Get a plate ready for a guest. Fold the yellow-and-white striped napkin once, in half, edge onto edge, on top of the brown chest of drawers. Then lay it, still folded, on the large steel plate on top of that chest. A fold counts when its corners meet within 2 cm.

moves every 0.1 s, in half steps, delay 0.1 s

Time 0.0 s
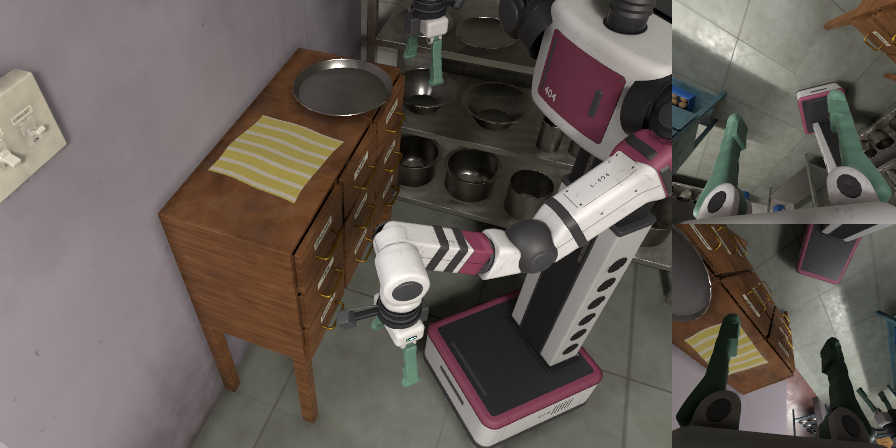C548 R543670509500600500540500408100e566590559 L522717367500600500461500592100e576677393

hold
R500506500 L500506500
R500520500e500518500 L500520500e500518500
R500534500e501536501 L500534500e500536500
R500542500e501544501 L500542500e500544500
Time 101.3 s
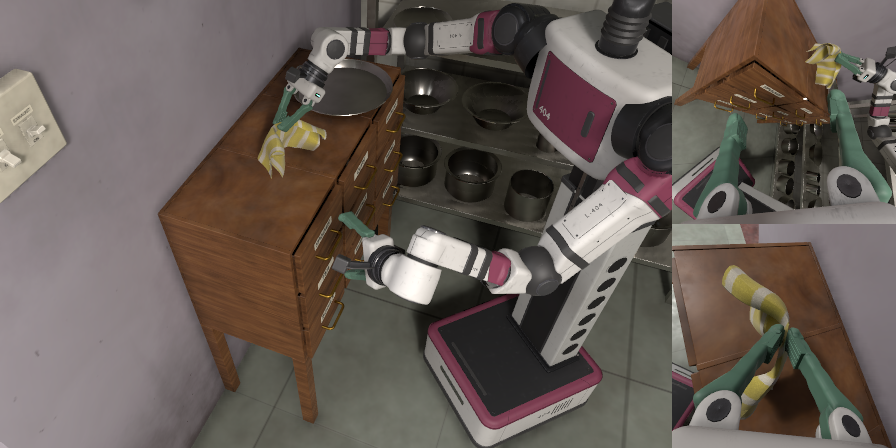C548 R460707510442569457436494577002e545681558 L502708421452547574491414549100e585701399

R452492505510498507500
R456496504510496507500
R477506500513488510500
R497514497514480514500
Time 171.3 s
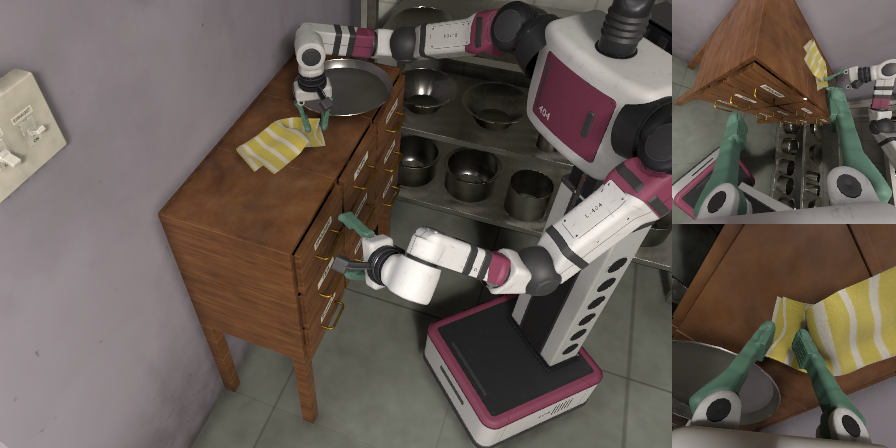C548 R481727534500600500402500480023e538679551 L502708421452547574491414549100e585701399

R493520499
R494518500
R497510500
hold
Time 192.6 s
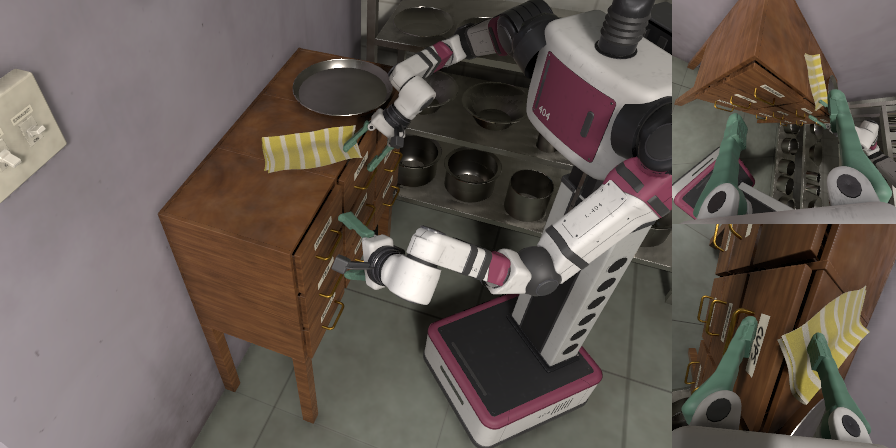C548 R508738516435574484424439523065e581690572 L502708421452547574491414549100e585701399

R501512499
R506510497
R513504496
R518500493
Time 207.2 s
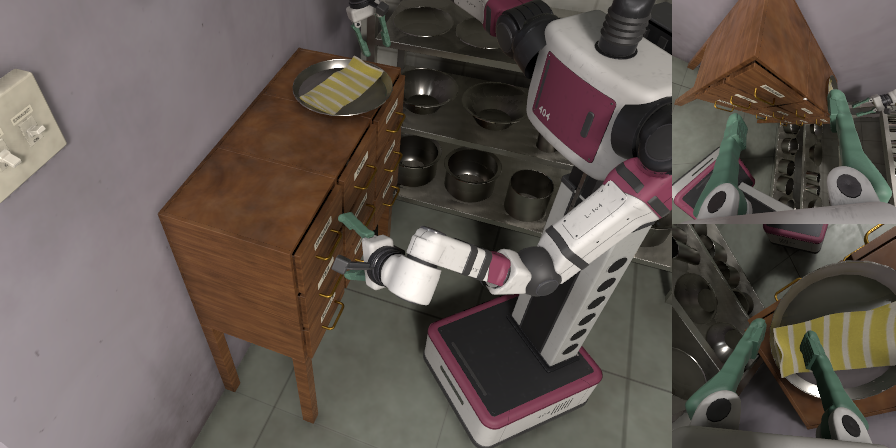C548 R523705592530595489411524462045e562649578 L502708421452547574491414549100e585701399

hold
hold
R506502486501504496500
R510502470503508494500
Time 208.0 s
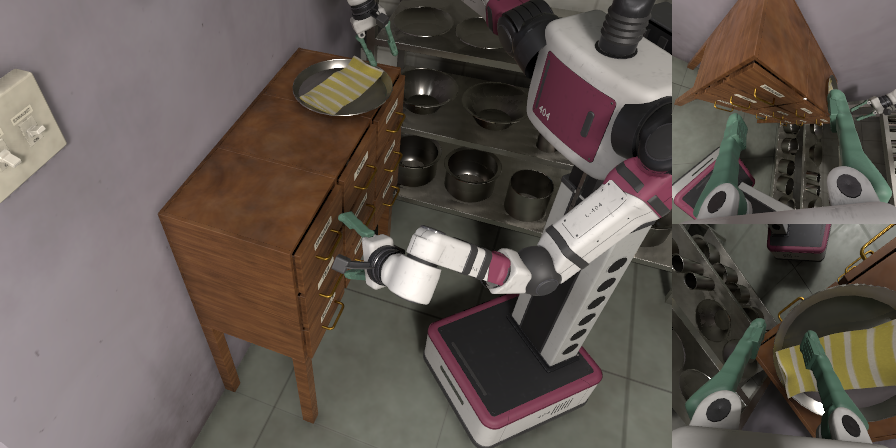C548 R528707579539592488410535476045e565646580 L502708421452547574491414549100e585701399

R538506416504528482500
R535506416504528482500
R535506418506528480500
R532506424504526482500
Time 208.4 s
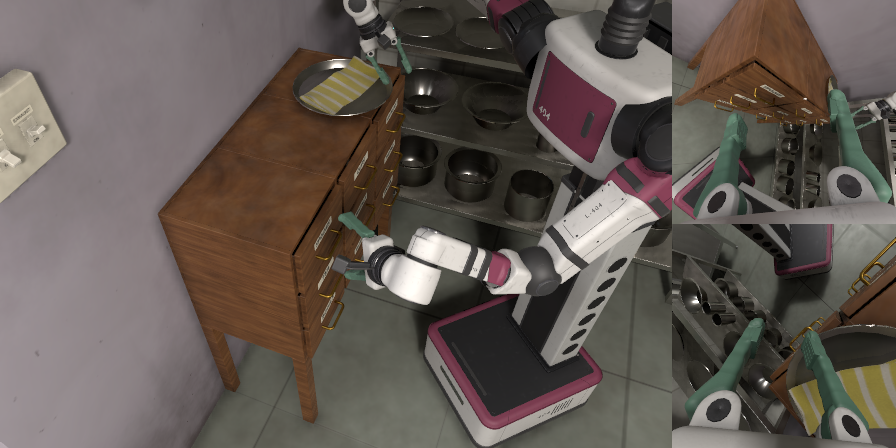C548 R537708559550585484413550499048e566646580 L502708421452547574491414549100e585701399

R523504444503520486500
R515502463500514492500
R509500480499508496500
hold
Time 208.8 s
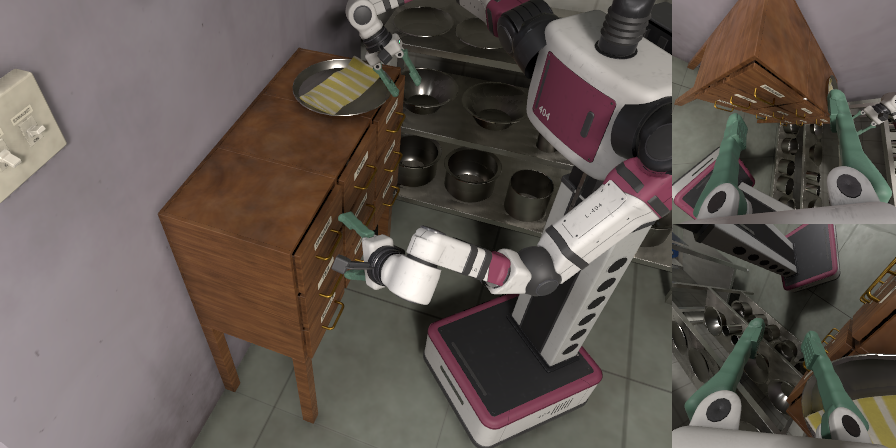C548 R541709550554582480418556509048e566651580 L502708421452547574491414549100e585701399

R500500500500500500500
hold
hold
hold
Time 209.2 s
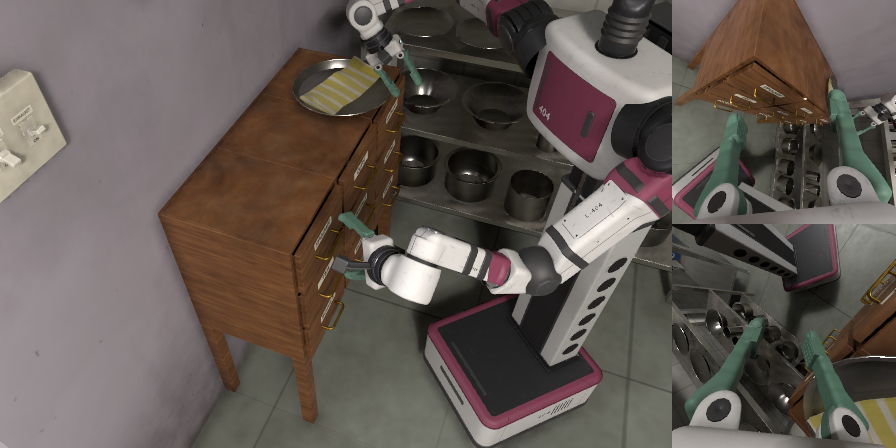C548 R541709550554582480418556510048e566651580 L502708421452547574491414549100e585701399

hold
hold
hold
hold
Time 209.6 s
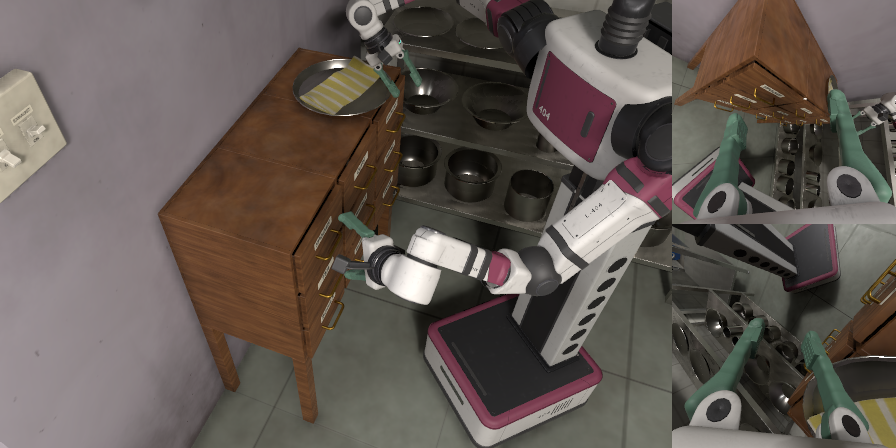C548 R541709550554582480418556510048e566651580 L502708421452547574491414549100e585701399

hold
hold
hold
hold
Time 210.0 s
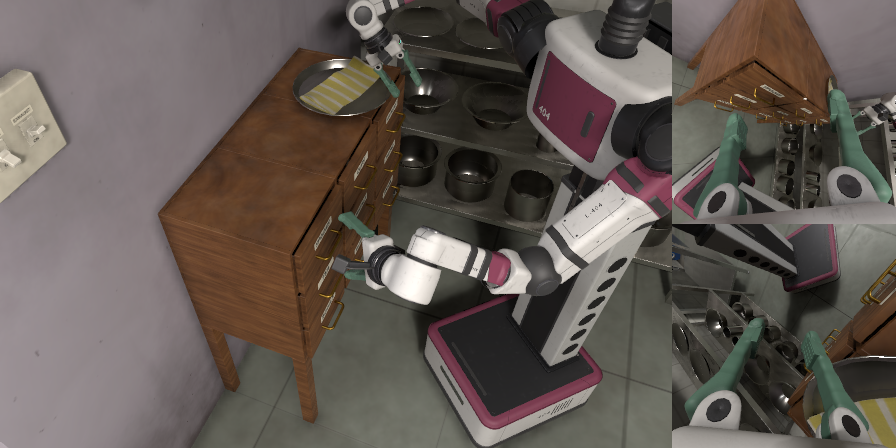C548 R541709550554582480418556510048e566651580 L502708421452547574491414549100e585701399

done
